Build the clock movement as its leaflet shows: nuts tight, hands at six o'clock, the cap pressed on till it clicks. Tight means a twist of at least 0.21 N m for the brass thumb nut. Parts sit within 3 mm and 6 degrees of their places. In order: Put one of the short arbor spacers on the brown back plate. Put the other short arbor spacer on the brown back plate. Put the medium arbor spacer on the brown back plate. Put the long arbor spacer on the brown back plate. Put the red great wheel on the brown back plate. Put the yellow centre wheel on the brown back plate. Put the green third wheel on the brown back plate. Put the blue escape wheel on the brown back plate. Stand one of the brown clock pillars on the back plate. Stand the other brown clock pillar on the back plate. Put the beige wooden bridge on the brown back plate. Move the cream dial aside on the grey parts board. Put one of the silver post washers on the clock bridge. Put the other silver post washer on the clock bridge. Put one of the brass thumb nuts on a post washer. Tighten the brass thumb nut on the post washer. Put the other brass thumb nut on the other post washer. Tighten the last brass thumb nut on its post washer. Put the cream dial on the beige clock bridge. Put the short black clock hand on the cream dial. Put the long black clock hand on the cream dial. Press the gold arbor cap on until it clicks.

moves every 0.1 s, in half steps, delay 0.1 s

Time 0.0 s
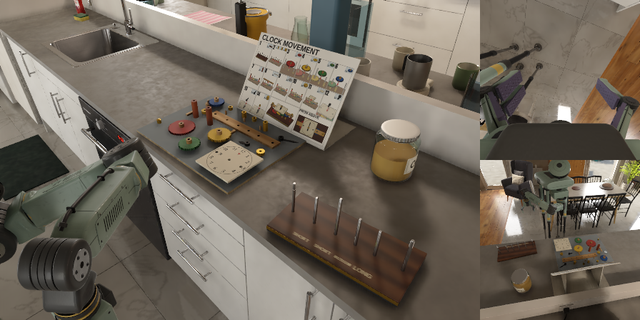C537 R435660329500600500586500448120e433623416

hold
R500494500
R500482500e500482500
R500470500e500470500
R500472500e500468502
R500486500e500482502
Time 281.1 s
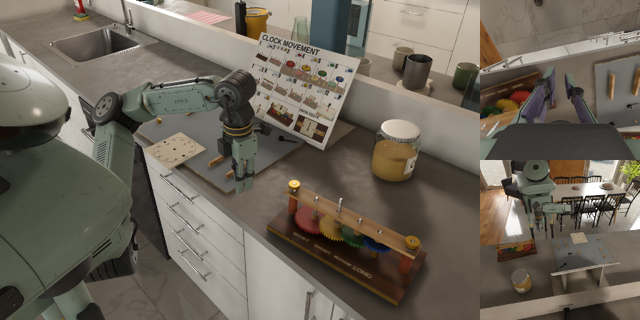C537 R493647422501600500450501587018e416616459

B441471517
B445474516
B452477514
B459480512
B466483510
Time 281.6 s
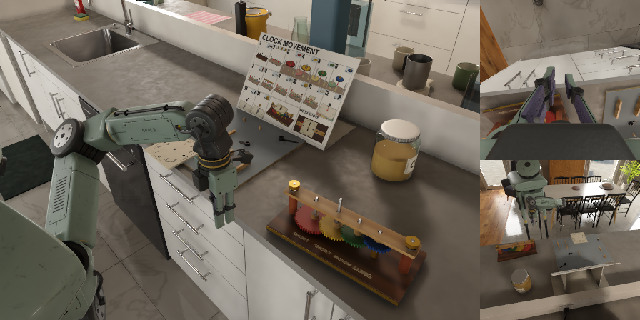C537 R482647395501600500445500583018e403616427

B474487507
B483492505
B492497503
hold
hold
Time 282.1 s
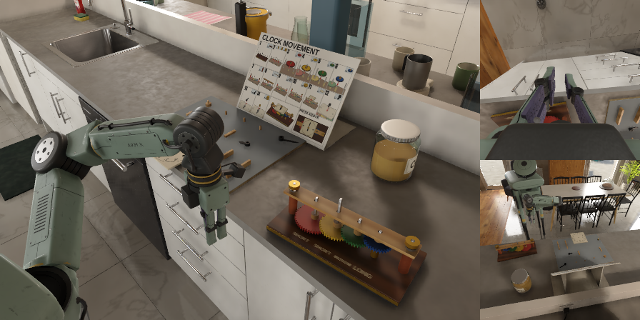C537 R479647386501600500443500582018e398616414

hold
hold
hold
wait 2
R506502502500496498500
R514506508500490492500
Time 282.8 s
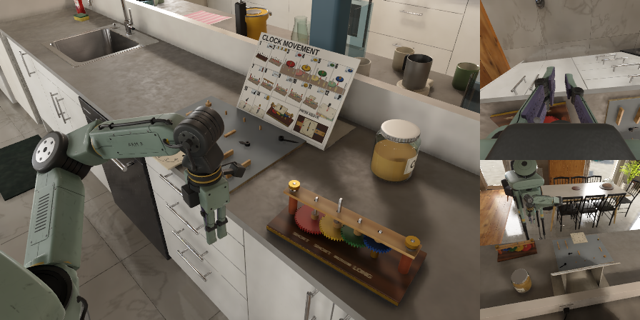C537 R479647386501600500443500582018e398616414

R524510516498484486500e488506500
R534512522498478480500e482506498
R544512530498472476500e478508498
R552514540498466470500e474512498
R558512551498460464500e468518500
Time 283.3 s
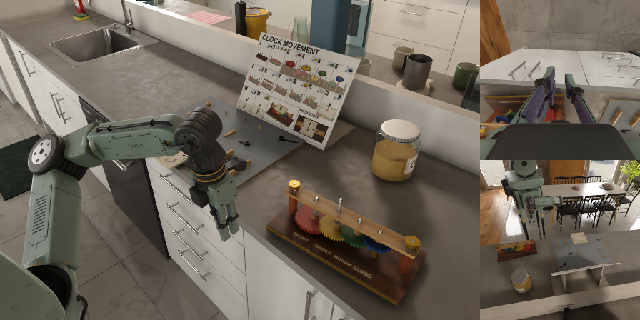C537 R486649391514599500431510572018e395618414

R561508561496458458500e462518498
R565502573496456452500e458522496
R563494583494454448500e452520492
R557486589495454444500e452522490
R549476594495456440500e446524488
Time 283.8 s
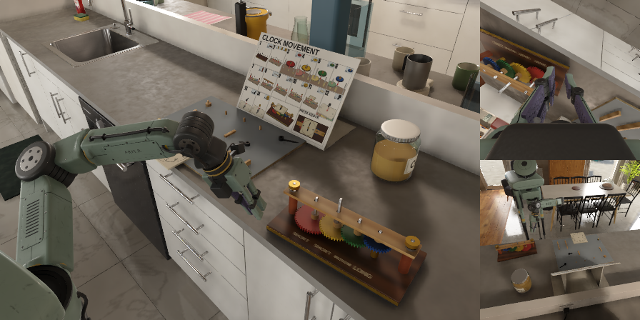C537 R503651408549587508419542540018e386622413

R539468594493462438500e446526486
R527460592493466438500e444526483
R513454586493472436500e446530482
R501450576493478436500e446530480
R489448564493486438500e448528478
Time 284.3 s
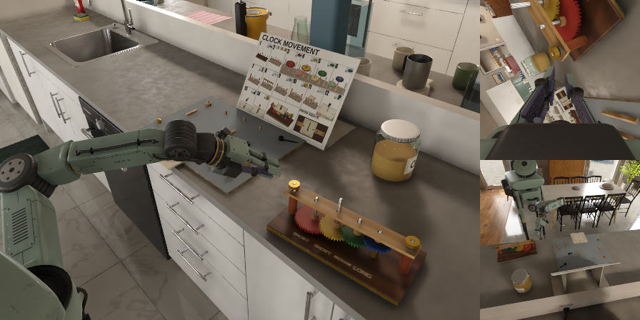C537 R512642433582551526445583511018e374628409

R478450548495492442500e448530476
R464456540496498448500e448524472
R440474545506498460500e440506459
R409502559518494480500e435478443
R387528559524494498500
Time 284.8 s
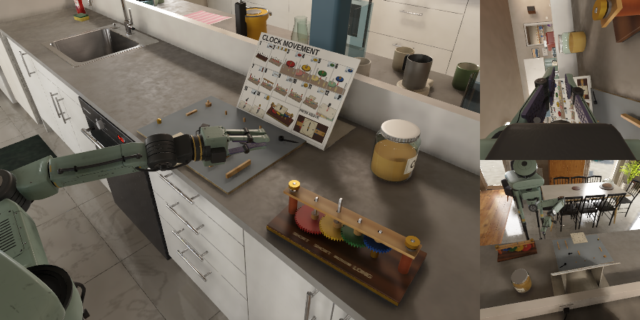C537 R504631447595509531489599506018e360633402

R382540551524496508500
R384546539520496512500
R396546523514498514500
R406546511510500514500
R418542505508502514500e478464450
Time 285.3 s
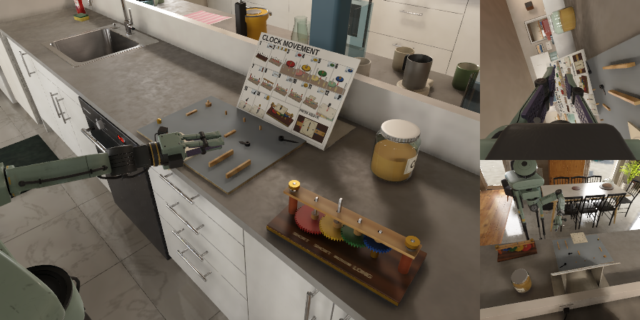C537 R475641458593508536483596524018e346621383

R434536501504502512500e484474462
R452526500502502510500e490480472
R470516498e496486482
R484508500500500504500e500490490
R498502500e502494498
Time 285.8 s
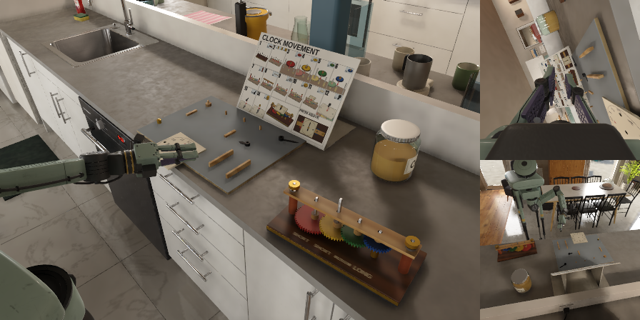C537 R458649458593515535475593528018e341616374

hold
hold
R498502500
R484508504496496496500
R466518510492492492500
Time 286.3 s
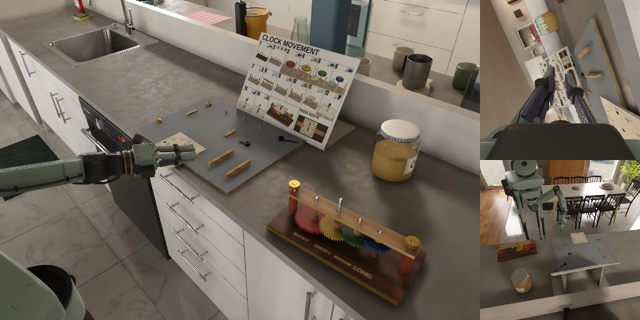C537 R457650458592515535474593528018e342615373

R438536517486486488500
R416548525482482484500
R402556535482478482500e462562464
R398556541484476482500e468562466
R398556547486474482500e472562468
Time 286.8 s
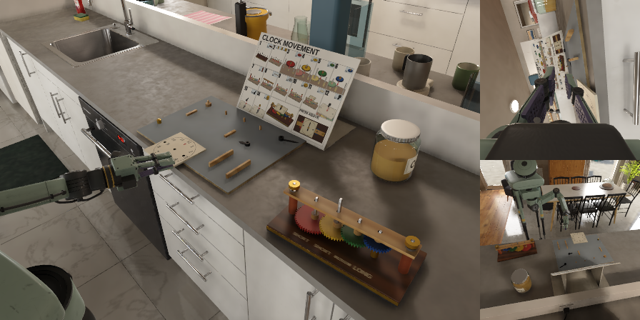C537 R437661465587509548484598511018e334627367

R400554551488474482500e480566478
R417550555492476484500e490564494
R433550559494480486500e496564506
R471538556496486490500
R502524550498492494500
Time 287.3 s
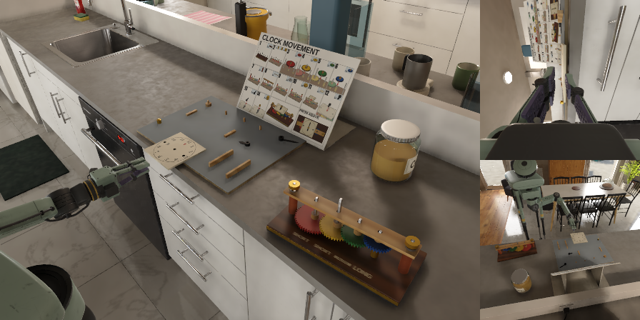C537 R415674479577501564498600501018e329643363

R516510534
R514500520
R508496508
R504496502500500498500
hold
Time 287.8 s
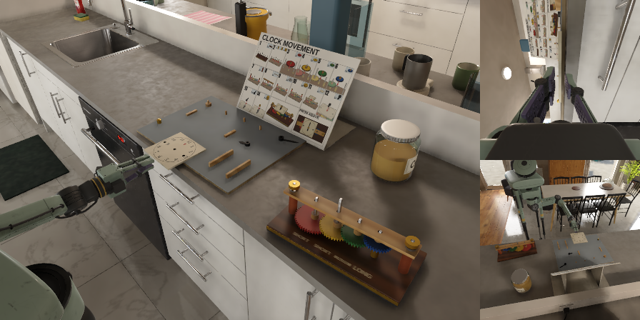C537 R418676486575500566500600500018e332649369

hold
hold
R506494506
R510492512
R516496516
R518500518
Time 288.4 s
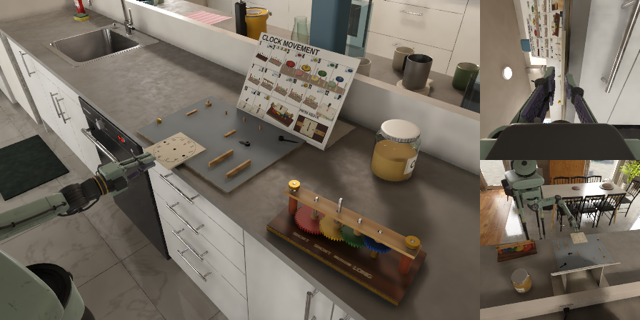C537 R420675488575499566501600500018e333650370

R520502518
R520502516
R516502510
R512500508
hold
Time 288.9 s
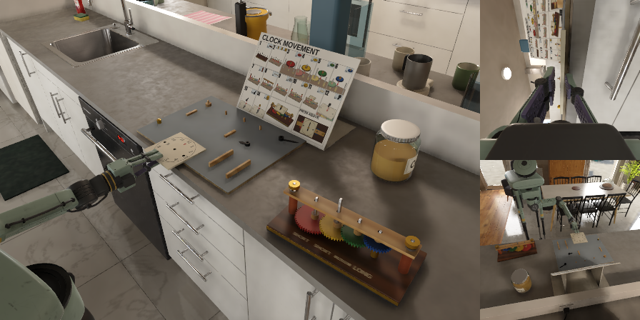C537 R424676491576499566501600500018e335652375

hold
R498500500500498500482
R500500500
hold
hold
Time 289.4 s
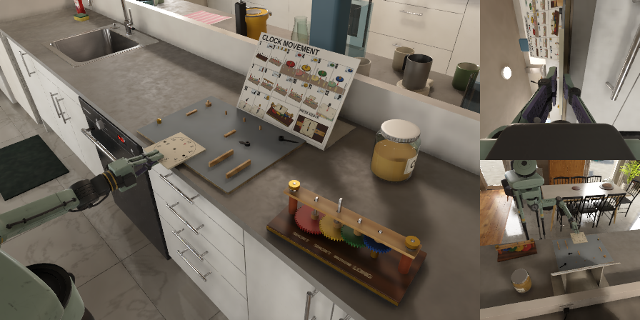C537 R425675492575499566500600500007e335653375

hold
hold
hold
hold
hold
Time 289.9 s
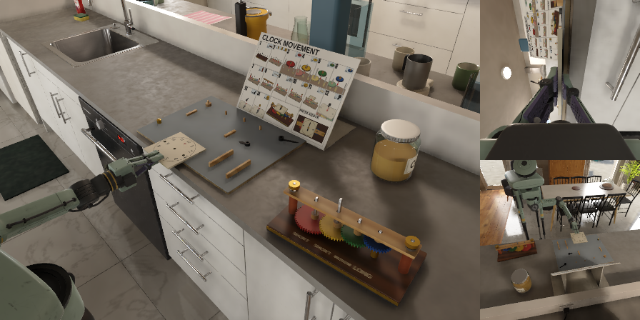C537 R425676492575500566500600500006e335653375

hold
hold
hold
R500504500
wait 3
R502484500
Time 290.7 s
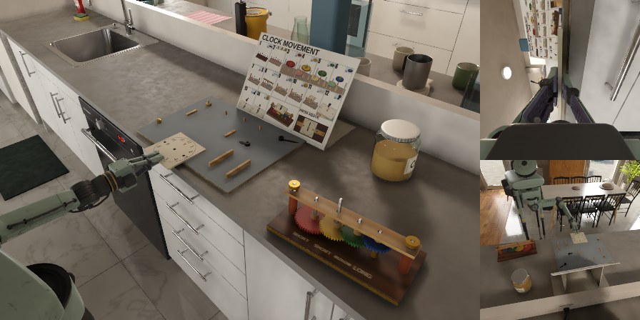C537 R425676492575499566501600500006e335653375

R510468496
R532462478
R554462460
R566462449
R571460445
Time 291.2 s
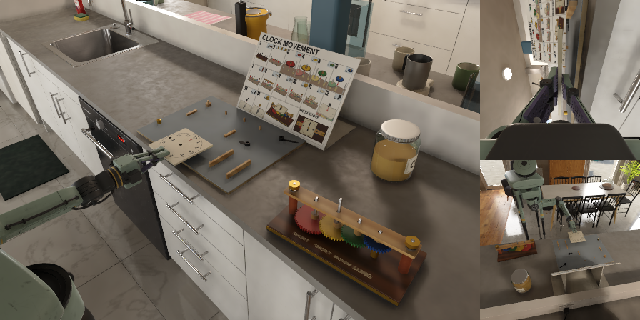C537 R433668486575500567500600500006e334653374

R562462447502502500500
R550470456
R534480472
R522490484
R510496492
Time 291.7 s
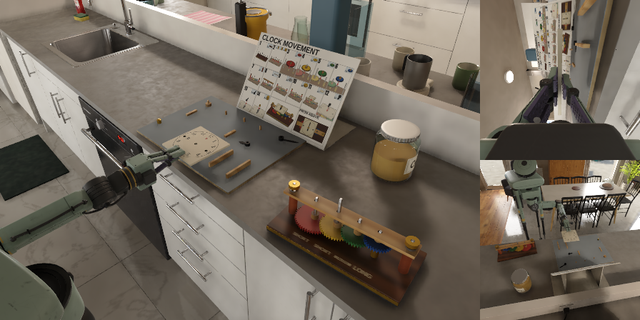C537 R446660475575500566500600500006e335664372

hold
R500500500
hold
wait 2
B501502496
B501508483
